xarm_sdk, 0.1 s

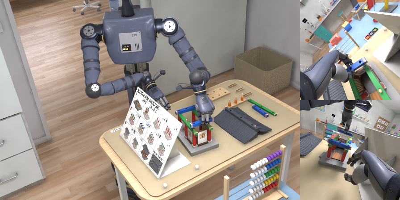R 328 171 120, 26 40 -88, 92 17 35, 31, tips 15 24 124, 24 70 126, 6 70 126, -10 40 66, -21 39 60. L 572 333 189, -8 -4 -100, -95 -31 9, 14, tips 16 -34 124, 23 -63 125, 7 -62 125, -10 -42 56, -22 -42 51. Base. Camera 1990 133 1263, -84 -3 -55, 3 100 -9
right.set_servo_cartesian([328.4, 170.6, 120.0, 158.6, -18.9, 107.5])
right.set_gripper_position(278)
right.move_thumb(14.7, 23.7, 124.2)
right.move_index(23.6, 70.0, 125.6)
right.move_middle(6.3, 70.2, 125.5)
right.move_ring(-10.0, 40.4, 66.2)
right.move_little(-20.9, 38.7, 59.8)
left.set_servo_cartesian([572.1, 332.7, 188.6, 174.8, -0.5, -71.9])
left.set_gripper_position(121)
left.move_thumb(15.6, -33.6, 123.7)
left.move_index(23.2, -62.6, 124.9)
left.move_middle(6.7, -62.0, 125.0)
left.move_ring(-10.0, -42.3, 55.9)
left.move_little(-21.8, -41.9, 50.8)
base.move(0.0, 0.0, 0.0)

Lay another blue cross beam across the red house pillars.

right.set_servo_cartesian([328.7, 170.5, 119.8, 158.6, -18.9, 107.5])
right.set_gripper_position(281)
right.move_thumb(14.9, 23.8, 124.2)
right.move_index(23.6, 70.5, 125.6)
right.move_middle(6.2, 70.2, 125.5)
right.move_ring(-10.0, 40.5, 65.9)
right.move_little(-20.7, 38.6, 59.8)
left.set_servo_cartesian([569.1, 331.1, 179.4, 174.8, -0.5, -71.9])
left.set_gripper_position(4)
left.move_thumb(16.0, -44.0, 119.7)
left.move_index(22.5, -57.2, 123.4)
left.move_middle(6.3, -55.6, 122.6)
left.move_ring(-10.6, -41.9, 56.4)
left.move_little(-21.1, -41.0, 51.4)
